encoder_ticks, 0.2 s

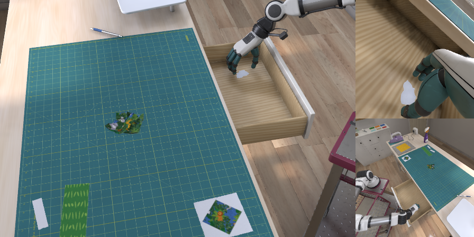R joints -21 -73 -111 96 -43 40 -53, 96 -681 813, 1 0 -100, 82 -57 1, 65, tips 15 7 124, 21 88 126, 4 86 125, -12 87 122. Camera 1279 -161 1832, -58 -40 -71, -56 83 -2
1810,1214,790,3144,1558,2508,1444,65,15,7,124,21,88,126,4,86,125,-12,87,122

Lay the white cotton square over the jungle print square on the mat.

1809,1212,788,3145,1556,2506,1444,57,15,12,124,21,84,126,4,81,125,-12,82,122
